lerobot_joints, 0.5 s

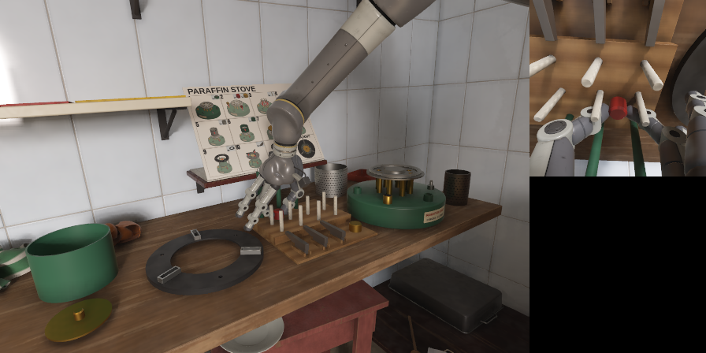R joints -16 54 23 82 -48 41 -65, 680 358 55, 26 9 -96, -35 94 0, 21, tips 0 -24 175, 30 105 172, 0 21 177, -30 102 173. Torso joints 805. Base. Camera -77 487 355, 96 -12 -25, -14 -99 -6
{"j1.pos": -16.3, "j2.pos": 53.8, "j3.pos": 22.9, "j4.pos": 81.8, "j5.pos": -47.5, "j6.pos": 41.3, "j7.pos": -64.9, "grip.pos": 14, "thumb_x.pos": 0.0, "thumb_y.pos": -23.5, "thumb_z.pos": 175.2, "index_x.pos": 30.3, "index_y.pos": 105.3, "index_z.pos": 171.7, "middle_x.pos": 0.0, "middle_y.pos": 20.7, "middle_z.pos": 177.4, "ring_x.pos": -30.3, "ring_y.pos": 102.3, "ring_z.pos": 173.1, "t1.pos": 805.0, "forward.pos": 0.0, "left.pos": 0.0, "turn_left.pos": 0.0}

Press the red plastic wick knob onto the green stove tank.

{"j1.pos": -15.7, "j2.pos": 51.3, "j3.pos": 23.9, "j4.pos": 82.1, "j5.pos": -46.9, "j6.pos": 43.9, "j7.pos": -66.8, "grip.pos": 4, "thumb_x.pos": 0.0, "thumb_y.pos": -12.1, "thumb_z.pos": 171.2, "index_x.pos": 30.3, "index_y.pos": 103.5, "index_z.pos": 172.4, "middle_x.pos": 0.0, "middle_y.pos": 1.2, "middle_z.pos": 169.9, "ring_x.pos": -30.3, "ring_y.pos": 96.6, "ring_z.pos": 175.3, "t1.pos": 805.0, "forward.pos": 0.0, "left.pos": 0.0, "turn_left.pos": 0.0}
